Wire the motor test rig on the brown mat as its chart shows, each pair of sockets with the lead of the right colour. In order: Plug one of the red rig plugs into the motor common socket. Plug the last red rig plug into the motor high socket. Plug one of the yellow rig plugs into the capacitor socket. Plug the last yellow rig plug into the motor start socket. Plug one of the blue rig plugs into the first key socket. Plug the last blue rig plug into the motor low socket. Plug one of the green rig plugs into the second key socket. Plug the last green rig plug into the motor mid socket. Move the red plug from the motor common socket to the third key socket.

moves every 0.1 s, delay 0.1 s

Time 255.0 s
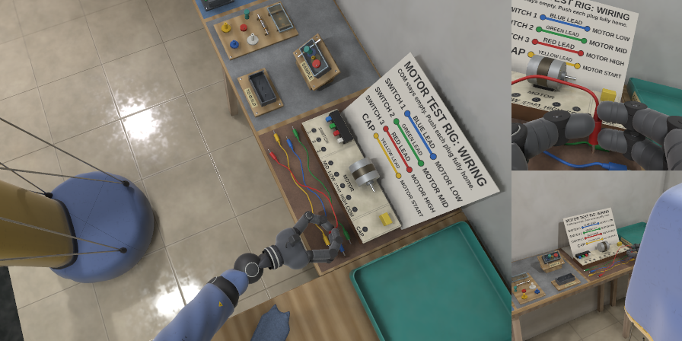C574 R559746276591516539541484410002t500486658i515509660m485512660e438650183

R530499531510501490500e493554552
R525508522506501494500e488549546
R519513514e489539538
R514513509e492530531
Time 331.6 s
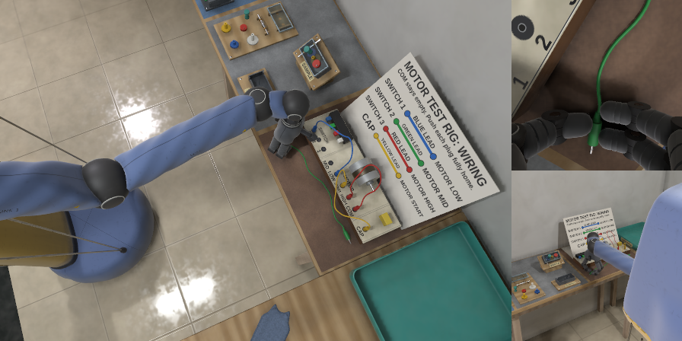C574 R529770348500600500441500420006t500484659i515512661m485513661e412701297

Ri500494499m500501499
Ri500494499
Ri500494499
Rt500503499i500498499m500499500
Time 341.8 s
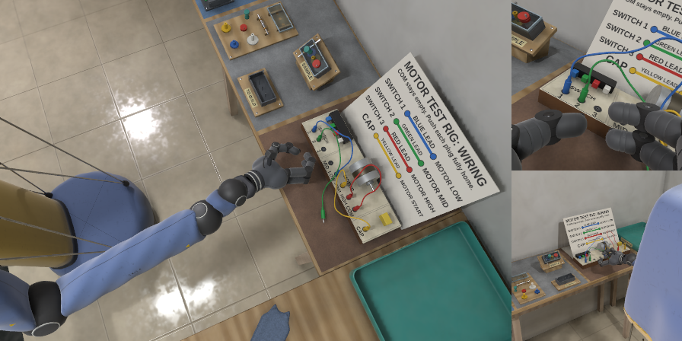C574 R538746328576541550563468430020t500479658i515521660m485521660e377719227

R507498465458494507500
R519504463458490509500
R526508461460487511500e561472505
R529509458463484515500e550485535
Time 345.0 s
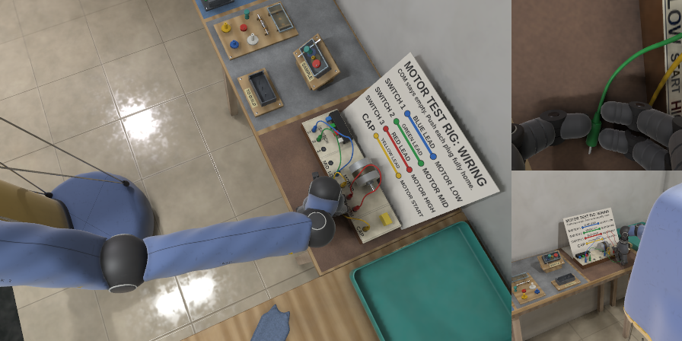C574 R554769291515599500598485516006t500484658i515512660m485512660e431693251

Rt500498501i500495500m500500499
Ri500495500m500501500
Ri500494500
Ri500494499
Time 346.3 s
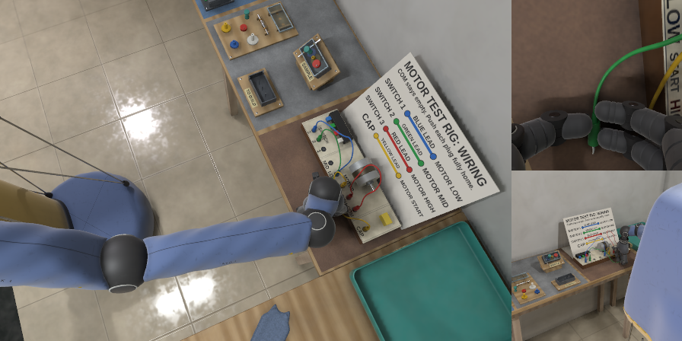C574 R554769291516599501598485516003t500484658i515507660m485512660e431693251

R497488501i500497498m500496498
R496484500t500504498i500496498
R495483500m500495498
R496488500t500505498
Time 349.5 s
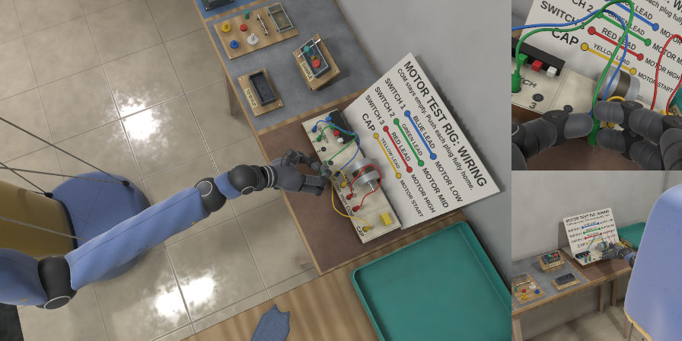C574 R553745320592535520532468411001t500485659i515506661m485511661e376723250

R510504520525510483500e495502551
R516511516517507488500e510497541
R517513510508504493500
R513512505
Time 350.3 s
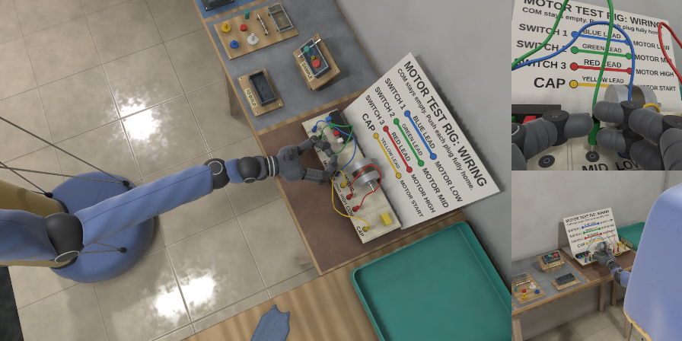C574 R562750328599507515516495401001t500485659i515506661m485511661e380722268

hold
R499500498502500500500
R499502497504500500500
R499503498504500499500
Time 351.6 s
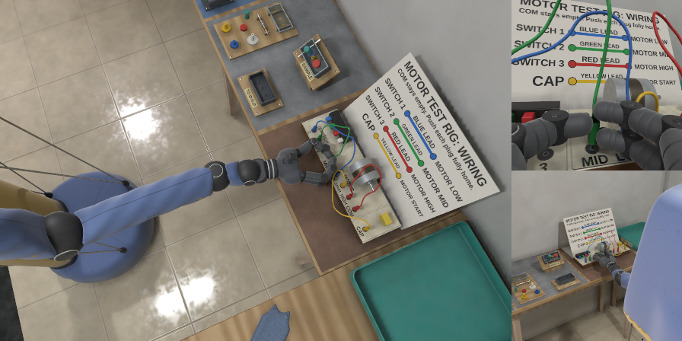C574 R562753327599506515516499401001t500484660i515506661m485510661e380722269

R499500500
R499502500
R499505500
R499506500
R499508500
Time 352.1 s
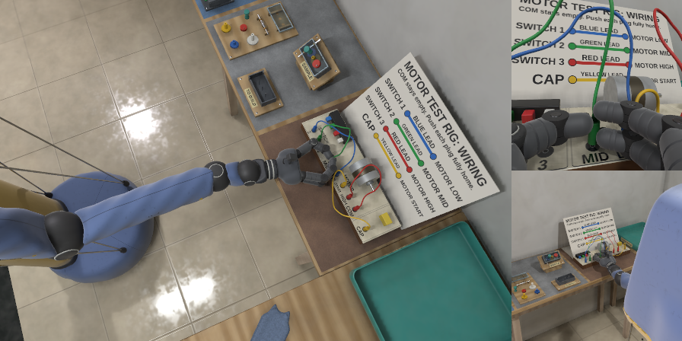C574 R562754327599505515515499401001t500485660i515506661m485511661e380721269

R499510499
R499511499
hold
hold
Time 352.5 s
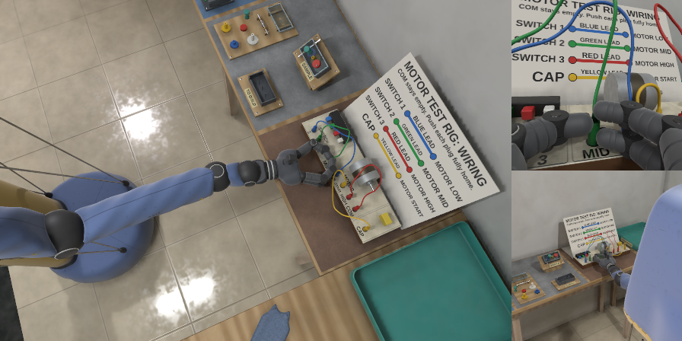C574 R562755327599505515516499401001t500485659i515506661m485511661e381721270

R499505499
R499503499t500511492i500493494m500491494
R499501499t500502496i500505497m500502497
R498499499t500495499i500512499m500509499
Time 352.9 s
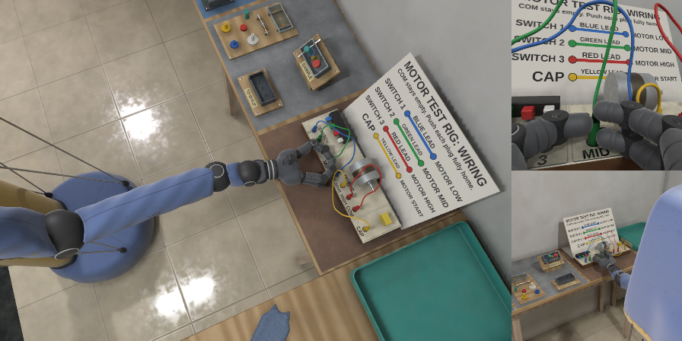C574 R562755327599506515516499401001t500485659i515506661m485511661e381721270

R497499499t500493500i500513500m500510500
R494497499t500493502i500512501m500510501
R486495498t500497501i500506501m500507501
R477494497i500502500m500503500
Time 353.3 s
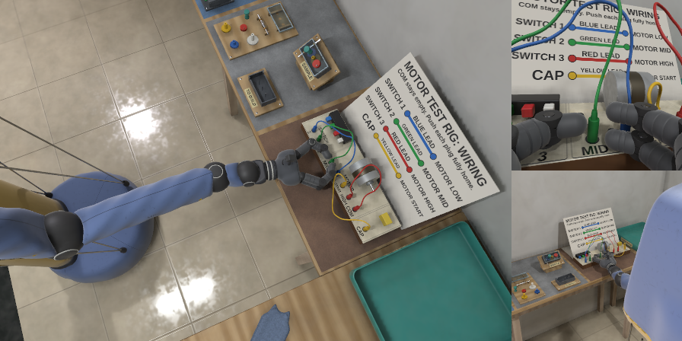C574 R560755327599506515515499401021t500478659i515520660m485522660e378722269

R472492496m500499500e478506489
R473489496e478505489
R476489496t500501500m500498500e480505491
R480490498e484504493
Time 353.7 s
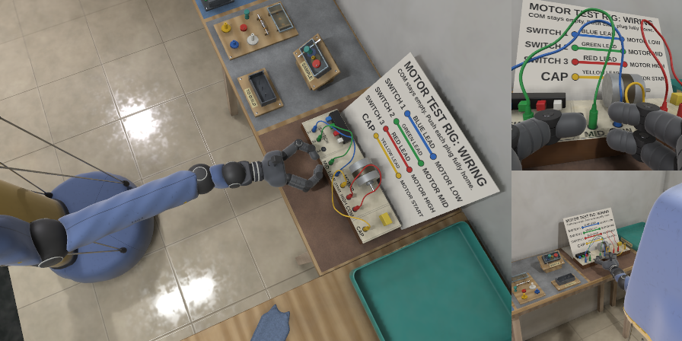C574 R550752325599506515516499401021t500478659i515521660m485521660e369724265

R488493499e492502496
Re499500499
R499498501
hold
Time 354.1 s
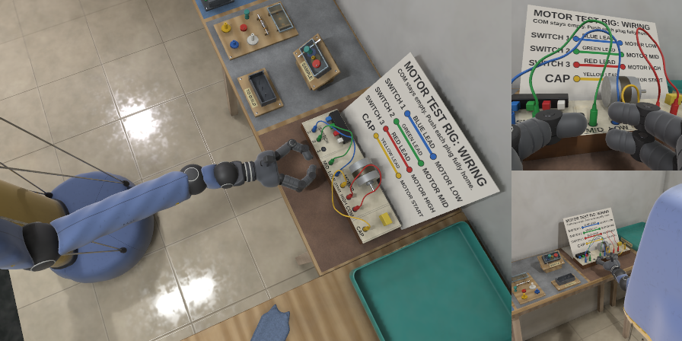C574 R546750324599506515515499401020t500479659i515521660m485521660e364726263

hold
hold
Rt500509505i500493502m500493502
hold
Rt500509503i500493502m500493502
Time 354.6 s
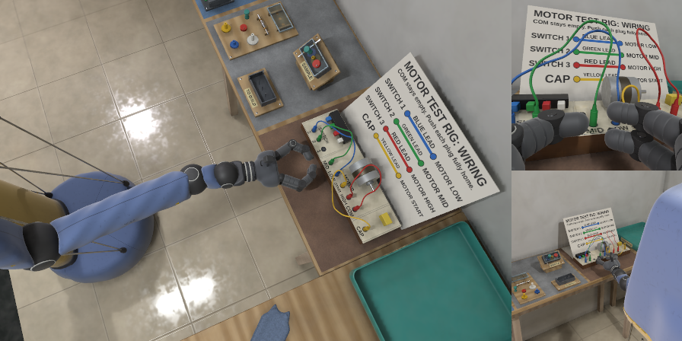C574 R546750324599506515515499401009t500485663i515516662m485516662e364726263

Rt500504502i500493502m500493502
Rt500502502i500493502m500493502
Rt500500502i500494502m500494502
Rt500499502i500497503m500498503
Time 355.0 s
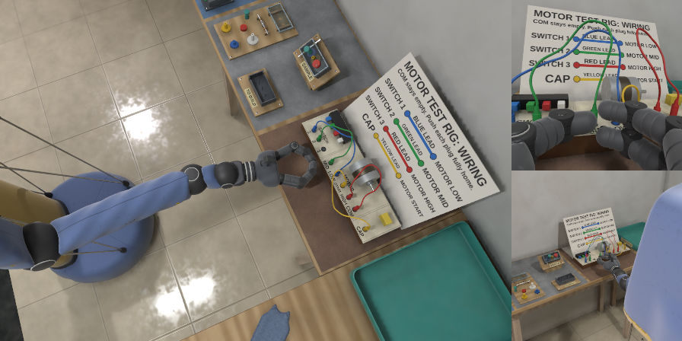C574 R546750324599506515515499401000t500489665i515509664m485509664e364726263

Rt500499502i500500504m500501504
Ri500502504m500503504
Ri500504504m500503504
Rt500500501i500504504m500504504
Ri500504504m500504504
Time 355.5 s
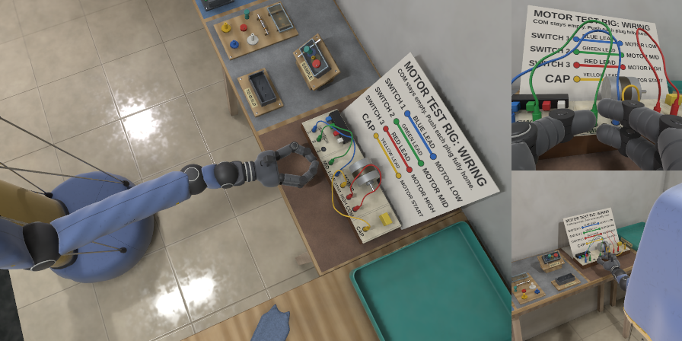C574 R546750325599506515515499401002t500487668i515511670m485512671e364726263

Rt500499501i500504504m500504504
Rt500498503i500505504m500504504
R499499500t500496504i500505504m500504504
Rt500496504i500505503m500504503
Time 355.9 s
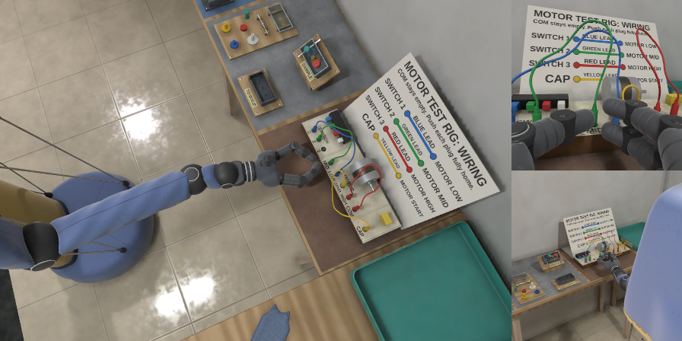C574 R546750324599506515515499401010t500485671i515517676m485518676e364726263

Rt500495504i500503502m500503502
Rt500494504
Rt500496503i500501501
hold
R500495496
R502490488500498499500
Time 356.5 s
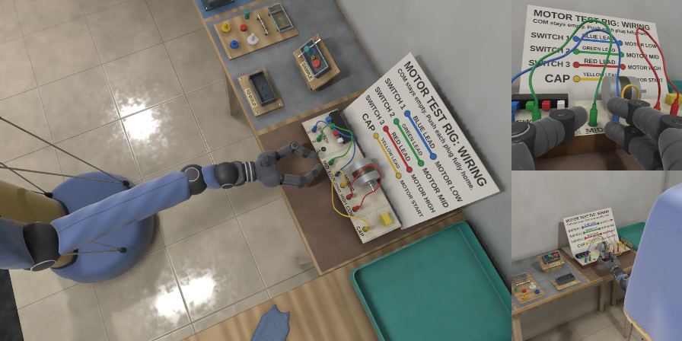C574 R546750324599506515516499401020t500478677i515521678m485520678e364726262

R505485478501495498500
R508481468501494497500
R511482461500493497500e512495453
R514486458500492497500e517492448
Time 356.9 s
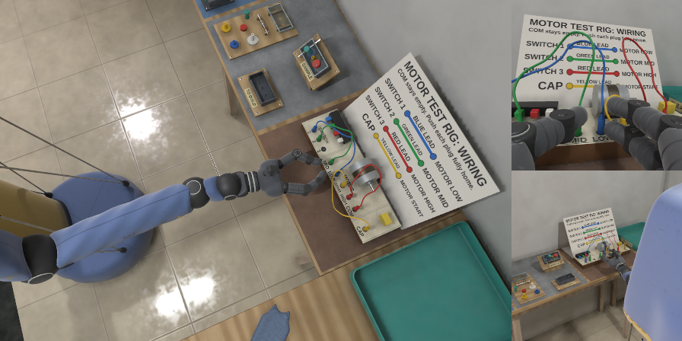C574 R549744314598503521522499402020t500478677i515521678m485520678e366725248

R517491457499491498500e520489450
R519493456499491498500e522486453
R521494458499492498500
R524496465499493499500
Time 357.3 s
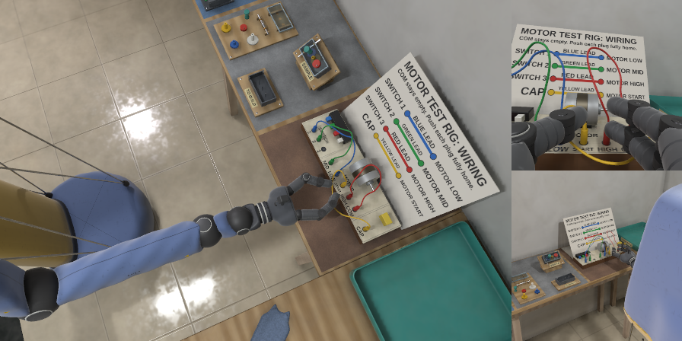C574 R555741298595501532532498405020t500478677i515521678m485520678e372721233

R525499477499495500500
R523501489499498500500
R515500498
R506499500
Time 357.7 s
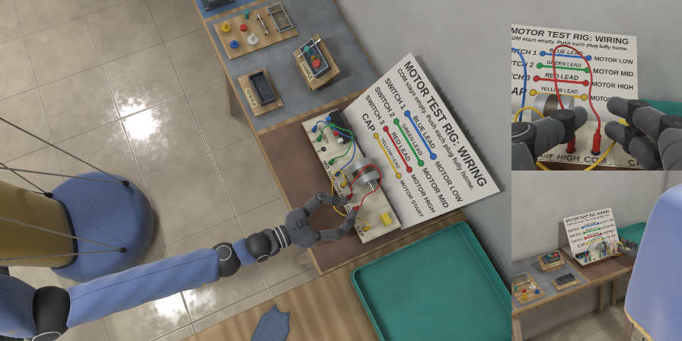C574 R566741287592500538538497408020t500478677i515521678m485520678e382716225

hold
hold
R505497503500498500500
R513498506500496500500
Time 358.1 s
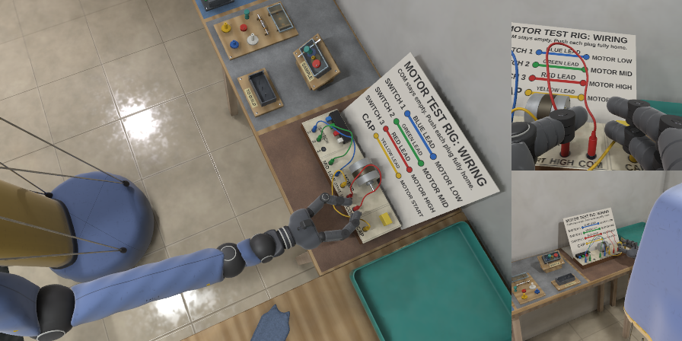C574 R568742287592500539539496408020t500478677i515521678m485520678e385715225

R517503507500495500500
R515508507500495500500
R509513504
R502516501
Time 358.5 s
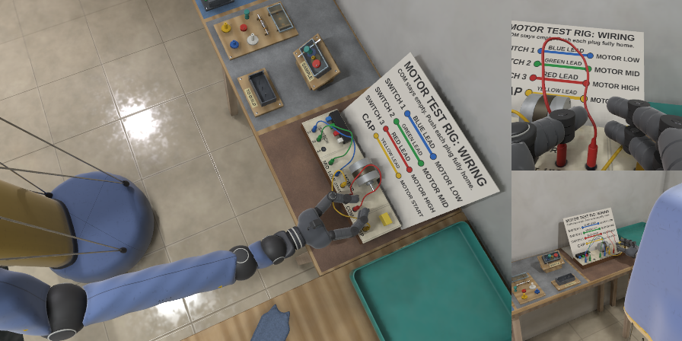C574 R574744289590500544544497410020t500478677i515521678m485520678e393712226

R498517500
R498512500
R498511500
R498509501
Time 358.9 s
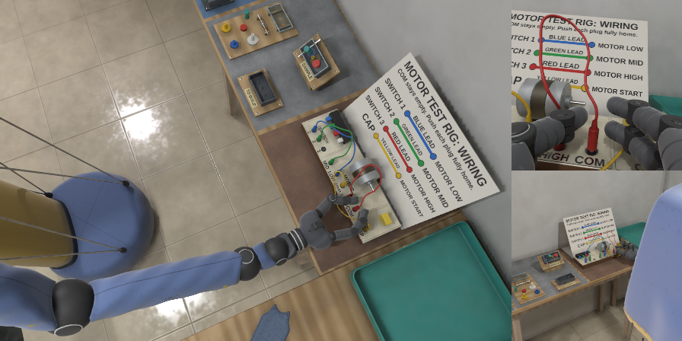C574 R575751289589500545545496411020t500478677i515521678m485520678e395712229

R499505501
hold
hold
hold
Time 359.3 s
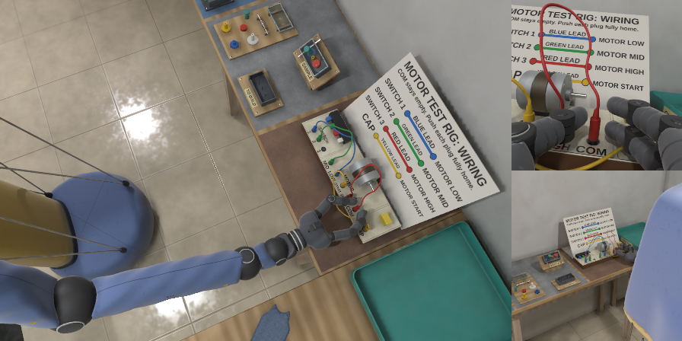C574 R575754289589500545545496411020t500478677i515521678m485521678e396712230

R499501500
R499502501
R499501501
hold
hold
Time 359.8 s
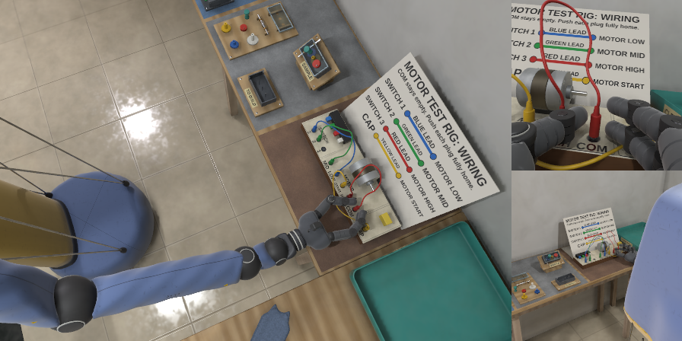C574 R575755289589500545545496411020t500478677i515521678m485521678e396712230

hold
Rt500517496i500485495m500486495
hold
Rt500516496i500486496m500486496
Rt500518494i500487495m500487496
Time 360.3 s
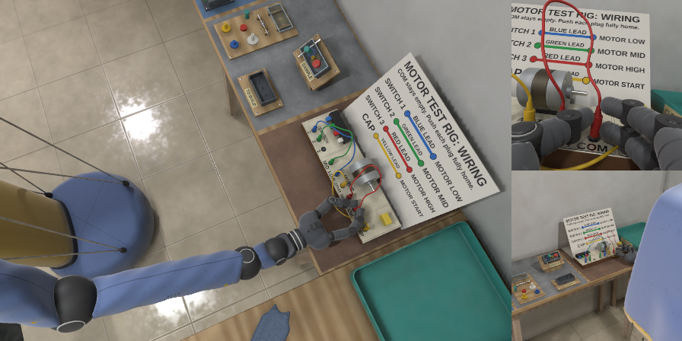C574 R575755290589500545545496411005t500486676i515513676m485514676e396712230

Rt500518493i500486494
Rm500487495
hold
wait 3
R500494500e504497496
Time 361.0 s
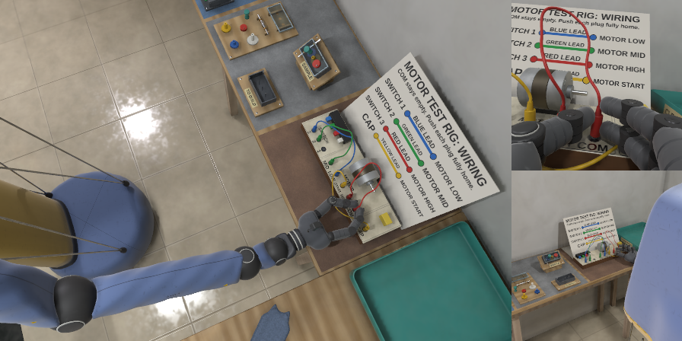C574 R575755290589500545545496411004t500487677i515513677m485514677e396712230

R499489500
R499483500
R498479499
R491479497
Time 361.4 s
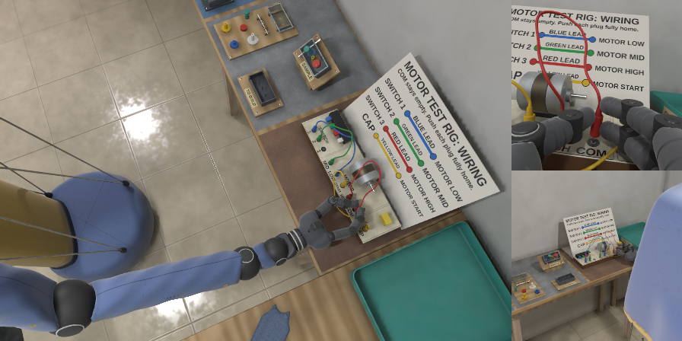C574 R575752289589500545545497411004t500487677i515513676m485514677e395712228

R484478496
R476481502
R470486511499499499500
R467492522
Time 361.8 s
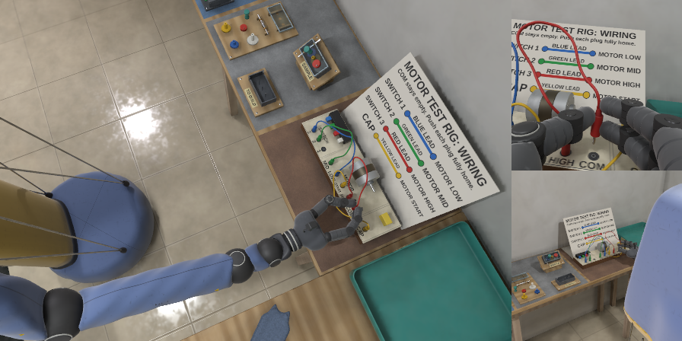C574 R568743289589501545545496411004t500487677i515513676m485514677e385714222

R468495530500499498500
R474498538500499498500e486508513
R479499542e492507516
R481499545499499498500
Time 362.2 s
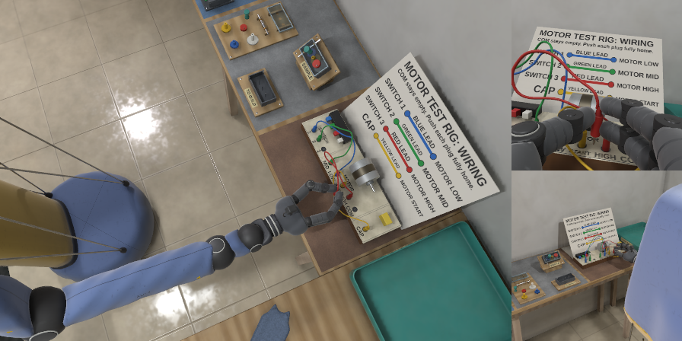C574 R556742303589500546546495411004t500487677i515513676m485514677e378718227

R480501545
R481501544500499499500
R485502542500499499500
R492505538
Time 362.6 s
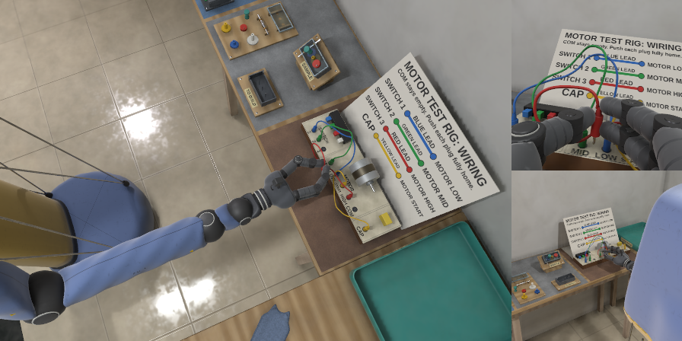C574 R549743322588499547547493412004t500487677i515513676m485514677e374722237

R500508533499499499500
R507510525
R511510518e519495515
R513509514
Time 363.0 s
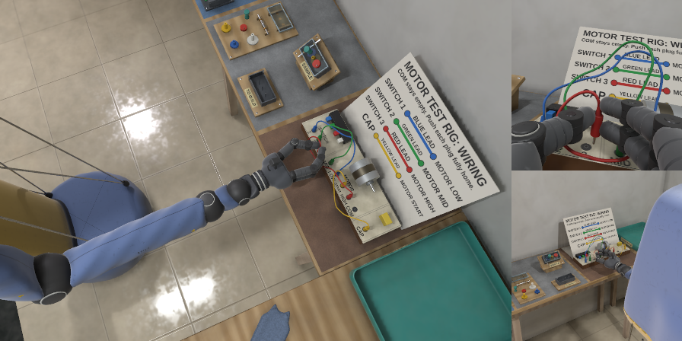C574 R550747335588498548547492412004t500487677i515513676m485514677e379721246

R512507509
R506504505
hold
hold
